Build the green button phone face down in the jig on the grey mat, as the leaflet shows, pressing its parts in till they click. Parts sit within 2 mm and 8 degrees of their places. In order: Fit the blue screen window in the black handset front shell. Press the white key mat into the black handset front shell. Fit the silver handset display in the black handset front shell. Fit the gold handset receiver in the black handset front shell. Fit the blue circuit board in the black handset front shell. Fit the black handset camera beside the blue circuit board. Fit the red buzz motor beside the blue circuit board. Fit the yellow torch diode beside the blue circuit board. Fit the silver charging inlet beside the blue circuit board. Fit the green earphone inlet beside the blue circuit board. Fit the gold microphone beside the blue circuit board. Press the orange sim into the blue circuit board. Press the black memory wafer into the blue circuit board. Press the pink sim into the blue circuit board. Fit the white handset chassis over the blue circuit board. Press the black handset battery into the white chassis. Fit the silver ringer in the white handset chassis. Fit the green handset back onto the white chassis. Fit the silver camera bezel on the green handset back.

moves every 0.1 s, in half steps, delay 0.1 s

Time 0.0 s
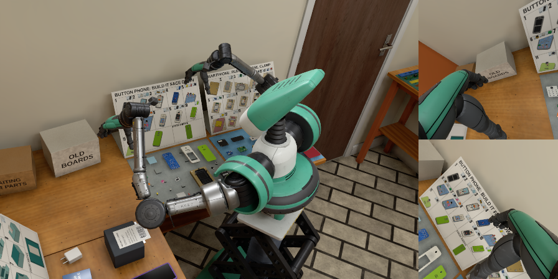C540 R511737616500600500417500556096t515488623i521606624m504606625r487607622l472604602e591740634 L444745528500600500583500444096t515512623i521394624m504394625r487393622l472396602e481750452

hold
Rm500498500
Ri498500500m500481499r500489501l500498501
Ri496500500m500456485r500458494l502476507
Ri495500500m502445462r502437467l506446496
Rm502459456r503449447l507439468
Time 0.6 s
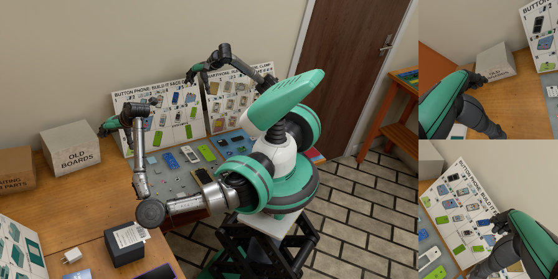C540 R511737616500600500417500556081t515488623i517606624m504562610r488563614l474577609e591740634 L444745528500600500583500444096t515512623i521394624m504394625r487393622l472396602e481750452

Ri498500500m502482469r502476456l505461455
Rr501496479l501489465
Rm500499493l500501483
Rr500500498
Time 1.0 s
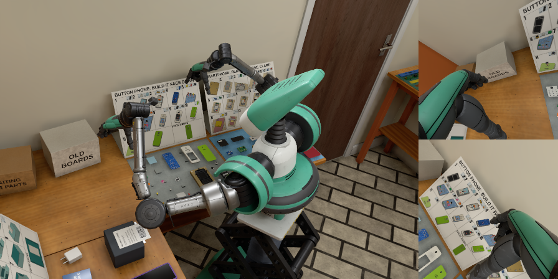C540 R511737616500600500417500556072t515488623i516605624m506544578r490539570l478539563e591740634 L444745528500600500583500444096t515512623i521394624m504394625r487393622l472396602e481750452

R502492498r500501496l501500497e504488500 L502492500
R502476498e514464499 L502476498e504484504
R504456498502500502500r500500498e520442497 L502456498e507470509
R504444498r500500499e521432493 L504446498e509458509
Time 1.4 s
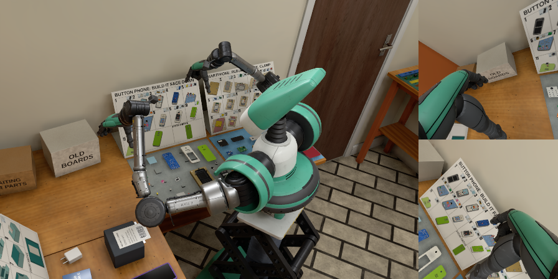C540 R511732615499600500417499556072t515488623i516605624m506543575r490540567l479539560e593733634 L444740528500600500583500444096t515512623i521394624m504394625r487393622l472396602e482747453

R502448498e517436493 L504448498e510456507
R500458502e515442493 L500458500e510458505
R498474504498500498500e514454495 L496474502e510468499
R496490504
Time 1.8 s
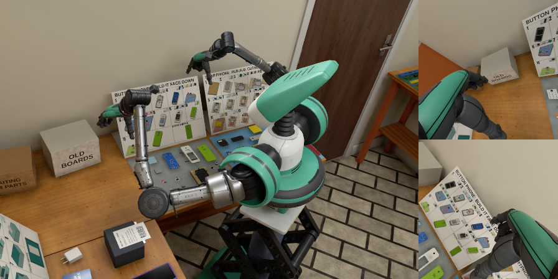C540 R511723615499600500417499556072t515488623i516605624m506543575r490540566l479539560e596721633 L445731528500600500583500444096t515512623i521394624m504394625r487393622l472396602e484738454

hold
R500500500
R500492500e502494500 L500492500e500496502
R500490498e502490498 L500490500e502492502
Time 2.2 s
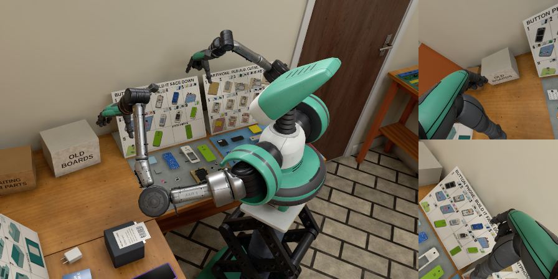C540 R511723616500600500417500556072t515488623i516605624m506543575r490540566l479539560e597721632 L444731528500600499583499444096t515512623i521394624m504394625r487393622l472396602e484738454

R502490498e502490498 L502488500e502490500
R502490498e502492498 L502490500e502490500
R500492500e502490498 L500492498e502492500
R500488502e502488498 L500490500e502490500
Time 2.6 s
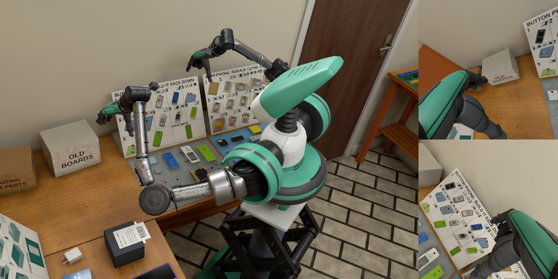C540 R511721615500600500417500556072t515488623i516605624m506543575r490540566l479539560e597718632 L444729528500600500583500444096t515512623i521394624m504394625r487393622l472396602e485736454

R500490500e504488498 L500490500e500488500
R502490500e502488498 L500488500e502492498
R502490500e502490498 L500490498e502492502
R500490500e502490498 L502492500e502492502
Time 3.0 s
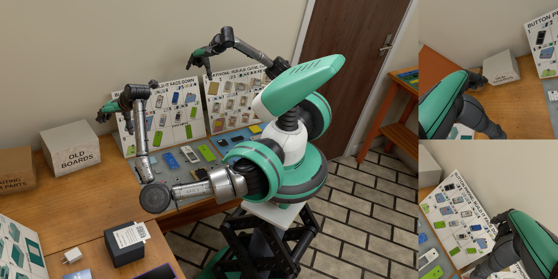C540 R511719616500600500417500556072t515488623i516605624m506543575r490540566l479539560e597716632 L444727528500600500583500444096t515512623i521394624m504394625r487393622l472396602e485734454

R500492500e502492500 L502494500e502496500
R500494500e502494500 L500494500e500494500
R500496500e502496500 L500494500
hold
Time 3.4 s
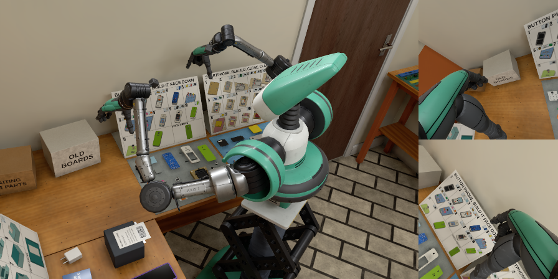C540 R511718616500600500417500556072t515488623i516605624m506543575r490540566l479539560e598714632 L444726528500600500583500444096t515512623i521394624m504394625r487393622l472396602e485733454

hold
hold
B500501502
B499507509
B498516522
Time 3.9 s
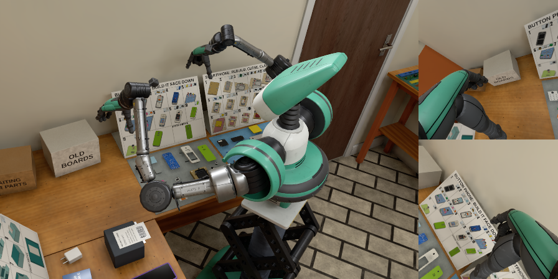C540 R510718615500600500416500555072t515488623i516605624m506543575r490540566l479539560e596714631 L444725526500600499583500444096t515512623i521394624m504394625r487393622l472396602e485733452

B497527536
B496536549
B495545559
B494550567
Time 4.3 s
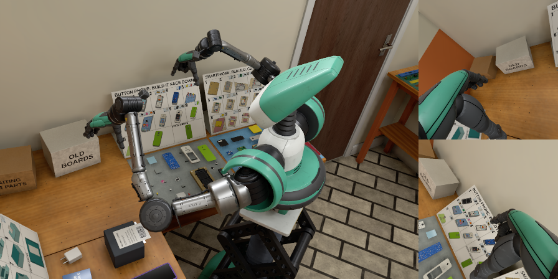C540 R490718590500600500410500543072t515488623i516605624m506543575r490540566l479539560e574714618 L437725494500600499590500456096t515512623i521394624m504394625r487393622l472396602e487733426

B493553572
B492554575
B492554574
R504496498 B492551569
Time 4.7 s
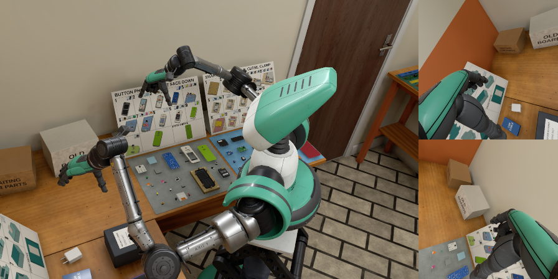C540 R467718547500600500403500524072t515488623i516605624m506543575r490540566l479539560e543714592 L435726442500600500597500475096t515512623i521394624m504394625r487393622l472396602e498733386

B494546561
B495538552
B497529540
B498519526
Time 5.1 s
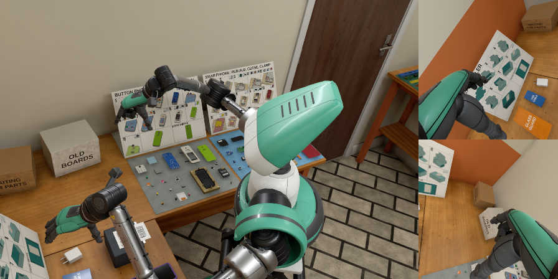C540 R457717514500600501400500510072t515488623i516605624m506543575r490540566l479539560e528714572 L440726405500600500599500489096t515512623i521394624m504394625r487393622l472396602e509733363

L501496510
hold
hold
hold
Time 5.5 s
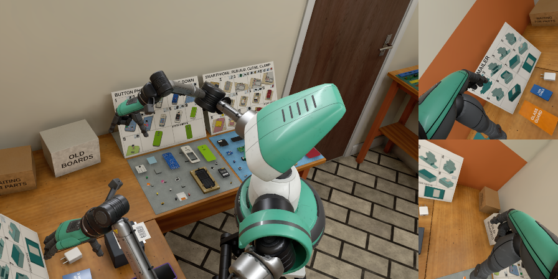C540 R455717508500600500400500507072t515488623i516605624m506543575r490540566l479539560e523714565 L442725399500600500600500492096t515512623i521394624m504394625r487393622l472396602e514733355

hold
hold
hold
R500502498496500500500
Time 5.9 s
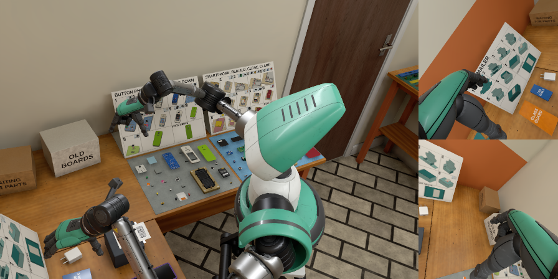C540 R455717508500600500400500507072t515488623i516605624m506543575r490540566l479539560e523714565 L442726399500600500600500492096t515512623i521394624m504394625r487393622l472396602e514733355

R503506492492498497500
R505508482486496495500
R506510472480496493500e504504504
R509510465473496490500e506504506
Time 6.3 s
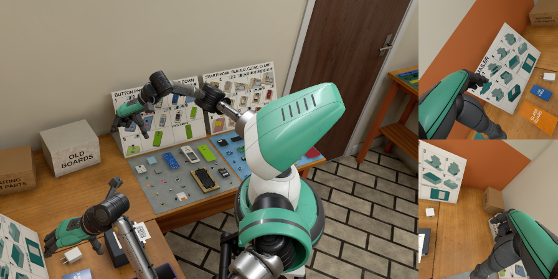C540 R456719504503600491400504505072t515488623i516605624m506543575r490540566l479539560e523715566 L441725399500600500600500492096t515512623i521394624m504394625r487393622l472396602e513733355

R511510459467494488500e508506507
R516510451461494485500e508514507
R520506445453496483500e508514507
R524502442447498478500e509520509
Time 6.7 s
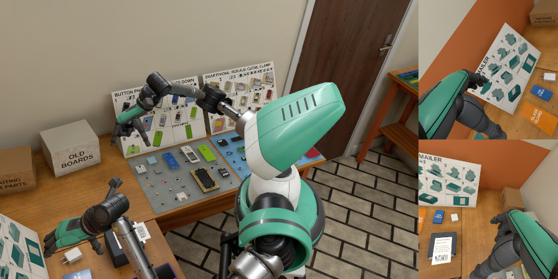C540 R459721495513594470401513499072t515488623i515605624m506543575r490540566l479539560e524716566 L441725399500600500600500492096t515512623i521394624m504394625r487393622l472396602e514732355

R527488438440500474500e509518509
R527476438434502467500e511518509
R528466442431504463500e511520509
R526448448425506458500e515522511
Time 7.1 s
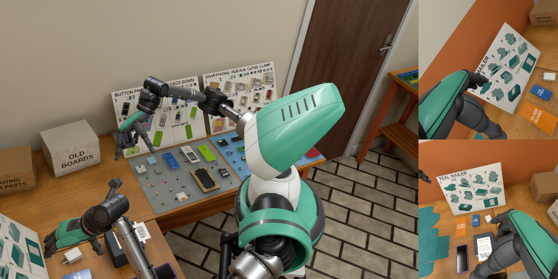C540 R466716479532564430407534489072t515488623i515605624m506543575r490540566l479539560e526721569 L441725399500600500600500492096t515512623i521394624m504394625r487393622l472396602e513733355

R523434458421508450500e515522511
R512420471416512444500e517522511
R499410488414514438500e521522514
R483404509413516429500e519522511
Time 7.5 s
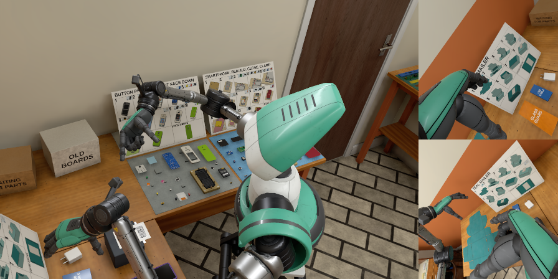C540 R470698472538501408423556469072t515488623i515606624m506543575r490540566l479539560e530725571 L441725399500600500600500492096t515512623i521394624m504394625r487393622l472396602e513733355

R466404532411516423500e519522511
R448410554410518419500e521524512
R430424577410518413500e523524512
R417444596408516409500e523522510
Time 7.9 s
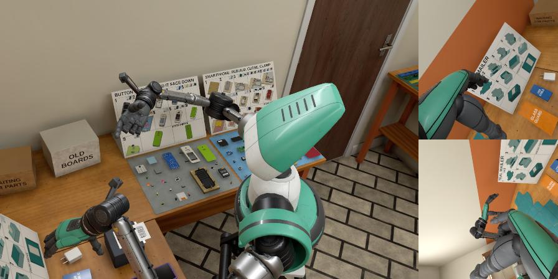C540 R458677482507433426454564438072t515488623i515606624m506543575r490540566l479539560e534729573 L441725399500600500600500492096t515512623i521394624m504394625r487393622l472396602e513733355

R403472613409516405500e523522510
R397502623409514403500e523520510
R396534629409514403500e525520510
R402564629411514401500e525518510
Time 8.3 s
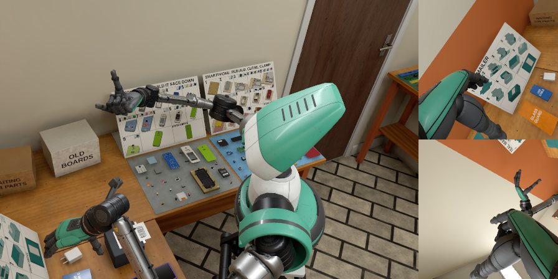C540 R435675508447418479482536408072t515488623i515606624m506543575r490540566l479539560e538733575 L441725399500600500600500492096t515512623i521394624m504394625r487393622l472396602e513733355

R413596622411512401500e525516510
R428622611413510403500
R447638594415510406500
R468650578417510406500
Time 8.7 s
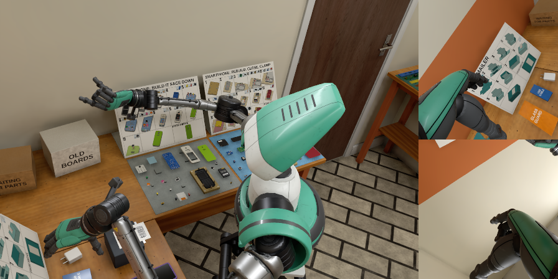C540 R418700532406473520483487402072t515488623i515606624m506543575r490540566l479539560e544735578 L441725399500600500600500492096t515512623i521394624m504394625r487393622l472396602e513733355

R489656561420510410500e524514506
R508658555426514412500e524520504
R527670566434520411500e528518506
R545674594446526412500e535512511
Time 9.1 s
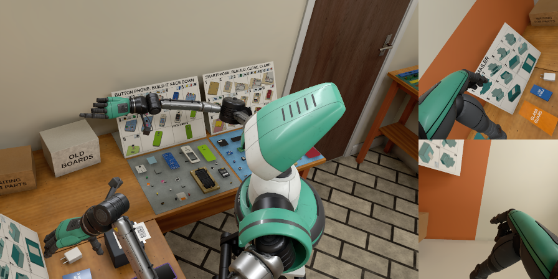C540 R419737545414546524455458421072t515488623i515606624m506543575r490540566l479539560e549738579 L441726399500600500600500492096t515512623i521394624m504394625r487393622l472396602e513733355

R566668607458526417500e539510511
R583646596466524423500e539508509
R593622577469520432500e535502509
R594600559470514438500e532502506
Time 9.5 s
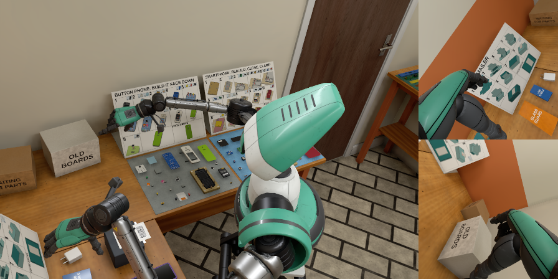C540 R436770565456588516424473441072t515488623i515606624m506543575r490540566l479539560e557739581 L441725399500600500600500492096t515512623i521394624m504394625r487393622l472396602e513733355

R591580545472510446500e528502506
R584560532473508454500e524498506
R576544524477506460500e522500504
R565530519480504466500e516496503
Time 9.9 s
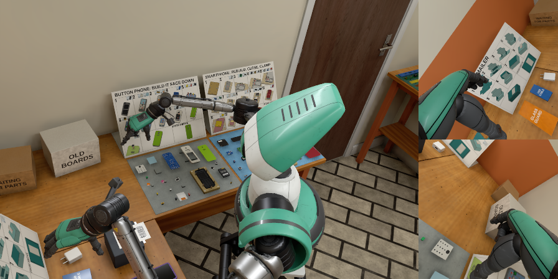C540 R455784572489599499414490449072t515488623i515606624m506543575r490540566l479539560e563739583 L441725399500600500600500492096t515512623i521394624m504394625r487393622l472396602e513733355

R553522512484502473500e510500501
R541512509488502479500e508500501
R528506506491502485500
R516504503
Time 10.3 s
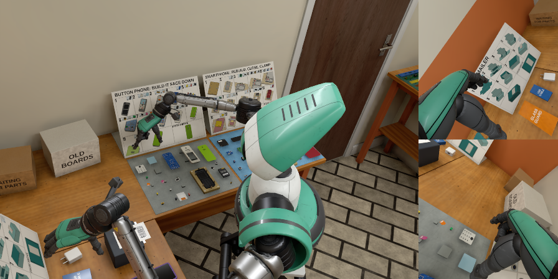C540 R465787573505599490413499451072t515488623i515606624m506543575r490540566l479539560e565739583 L442725399500600500600500492096t515512623i521394624m504394625r487393622l472396602e513733355

hold
hold
hold
hold
R502512502t500503501i500498501
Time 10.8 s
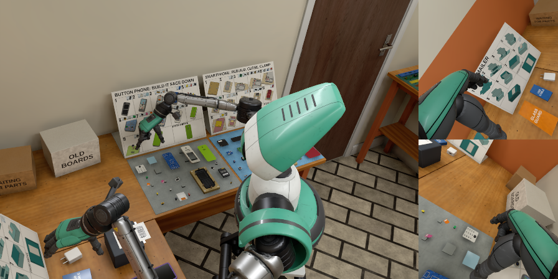C540 R465788573506599490413500451072t515488623i515606624m506543575r490540566l479539560e565738583 L441725399500600500600500492096t515512623i521394624m504394625r487393622l472396602e513733355

R504528506t500508501i500492501
R505556512t500511501i500488501
R505578518t500512500i500488500
R507594521t500510497
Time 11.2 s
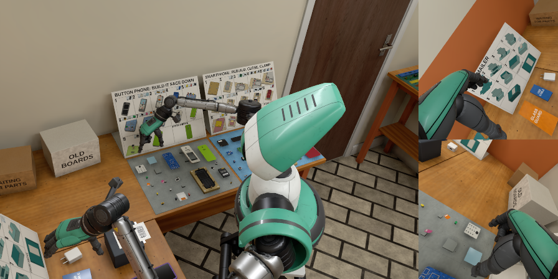C540 R466796575506599489413500451057t515497624i515594627m506543575r490540566l479539560e565741582 L442725399500600500600500492096t515512623i521394624m504394625r487393622l472396602e513733355

R505592518t500510491i500492490
R505570514t500513483i500489483
R503544508i500490484
R502518504t500506493i500495494
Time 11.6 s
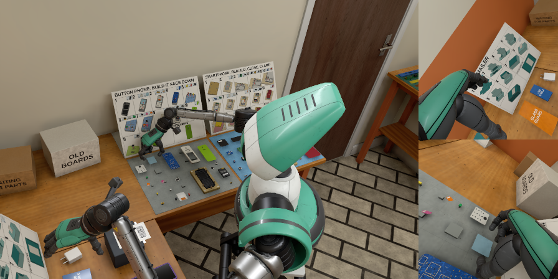C540 R467813579506599489413500451032t516514610i516579610m506543575r490540566l479539560e563749578 L441725399500600500600500492096t515512623i521394624m504394625r487393622l472396602e513733355

R502506500502500500500t500505498i500497500m500500498r500500499l500500499
Rt500501499i500499499m500500499r500501500
Rt500501499i500500499r500501500
Rt501507499i501493498m500500498r500500498l500500498
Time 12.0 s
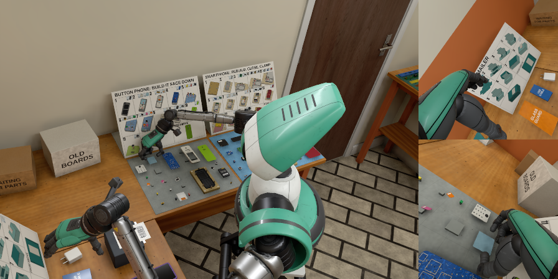C540 R467814579506599490413500451027t516518607i516576609m506544573r490540566l479539559e563750578 L441725399500600500600500492096t515512623i521394624m504394625r487393622l472396602e513733355

Rt500500499i500502499m500500499r500499500l500500499
R500502500t500501499i500498499m500500501l500500501
R498512500i500502499r500500501
R498522500i500499500
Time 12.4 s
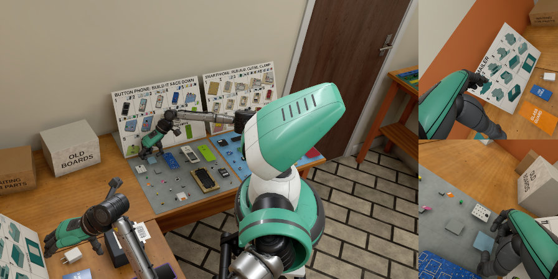C540 R467814579506599490413500451025t516519606i516575608m506543573r490540566l479539559e563750578 L441725399500600500600500492096t515512623i521394624m504394625r487393622l472396602e513733355

R500518500
R500510500
hold
Rt500499500
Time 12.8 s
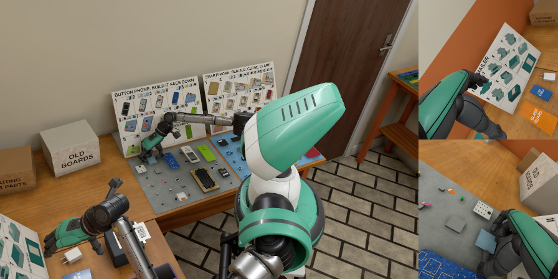C540 R467817579506599490413500451024t516520606i516575608m506543574r490540566l478539560e562751577 L441725399500600500600500492096t515512623i521394624m504394625r487393622l472396602e513733355

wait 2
Rt501503500i501496500
Rt501504500i501495500
Rt501504500i501495500
Ri500495500
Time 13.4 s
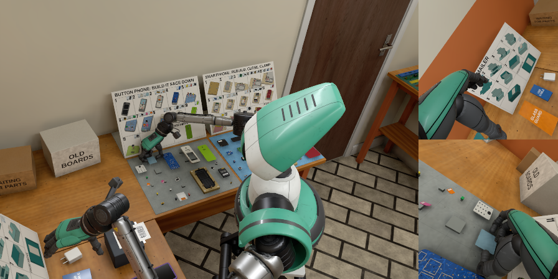C540 R467817579506599490413500451020t517522606i517571608m506543574r490540566l478539560e562751577 L441725399500600500600500492096t515512623i521394624m504394625r487393622l472396602e513733355

Ri500495500
Ri500499500
Ri500499499m500500499r500500499l500500499
Rm500500497r500500498l500500498
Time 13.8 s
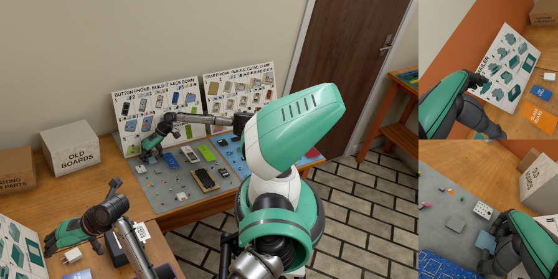C540 R467817579506599490413500451018t517523607i517568608m506543574r490540566l478539559e562751577 L441725399500600500600500492096t515512623i521394624m504394625r487393622l472396602e513733355

Rt500502499i501497499r500500497l501500497
Rm500500497
hold
Rr500501498l500501499
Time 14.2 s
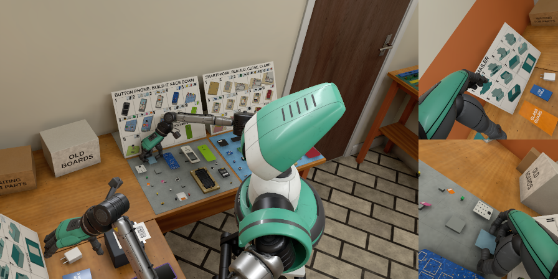C540 R467817579506599490413500451018t517523606i518569608m506544570r490540563l479539557e562751577 L441725399500600500600500492096t515512623i521394624m504394625r487393622l472396602e513733355

hold
hold
R500498500
R500496500
R500492500
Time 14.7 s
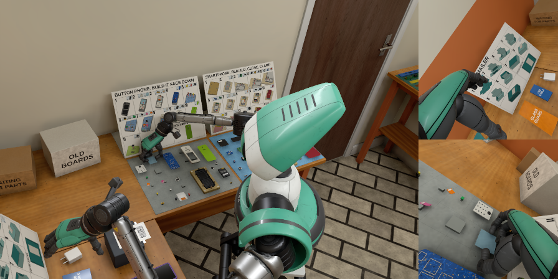C540 R467817579506599490413500451018t517523606i518569608m506544570r490541561l479540556e562751577 L441725399500600500600500492096t515512623i521394624m504394625r487393622l472396602e513733355

R500490500
R500490500
R500490500
R500490500
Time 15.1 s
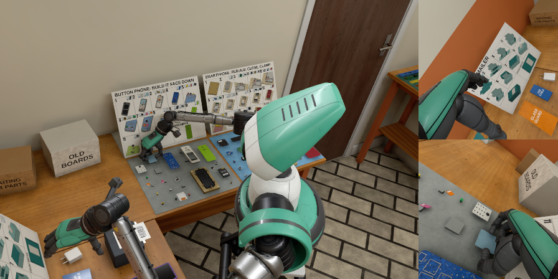C540 R467815579506599490413500451018t517523606i518569608m506544570r490541561l479540556e563751578 L441725399500600500600500492096t515512623i521394624m504394625r487393622l472396602e513733355

R500492500
R502494500
hold
R500498500
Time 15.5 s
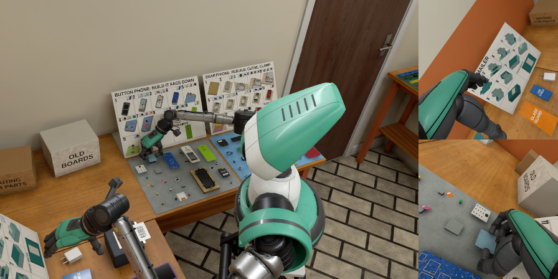C540 R467814579506599490413500451018t517523606i518569608m506544570r490541561l479540556e563750578 L442725399500600500600500492096t515512623i521394624m504394625r487393622l472396602e513733355

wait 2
R502498498
R502496498
R504492498500500502500
R504492498
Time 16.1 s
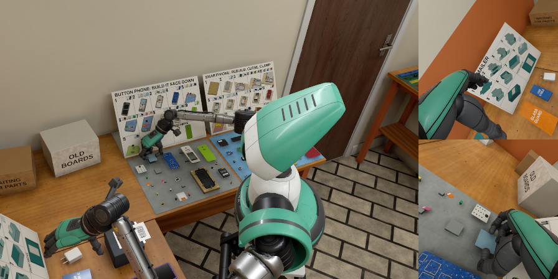C540 R467813579505599490413500451018t517523606i518569608m506544570r490541561l479540556e564749578 L441725399500600500600500492096t515512623i521394624m504394625r487393622l472396602e513733355

R506488498502500500500
R508486497
R512484497502500502500
R517486493
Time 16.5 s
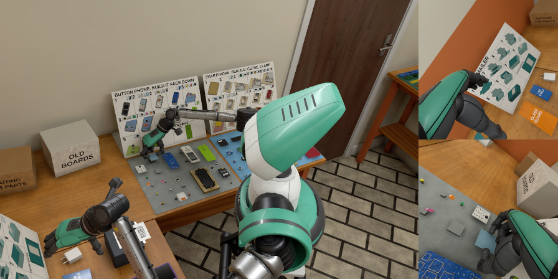C540 R469811578504600491413500451018t517523606i518569608m506544570r490541561l479540556e567747580 L441725399500600500600500492096t515512623i521394624m504394625r487393622l472396602e513733355

R523488494502500502500
R527490492
R533492490504500500500e531454518
R535492489504500502500
